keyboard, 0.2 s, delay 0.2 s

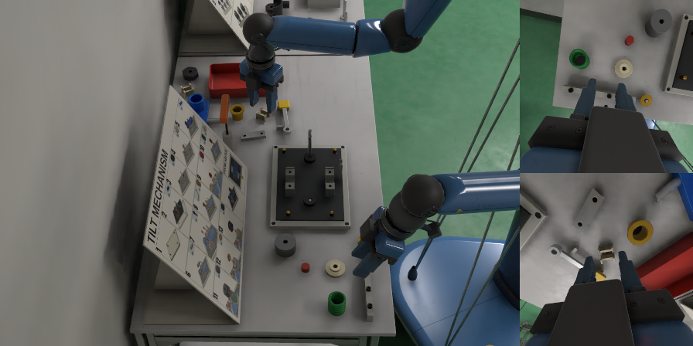R -41 1237 1368, 0 100 0, -84 0 54, 40. L 152 1205 859, -43 90 2, 4 0 100, 35. Base. Camera 1286, -3 74 68, 100 4 0

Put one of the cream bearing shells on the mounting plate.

R> f15 s1
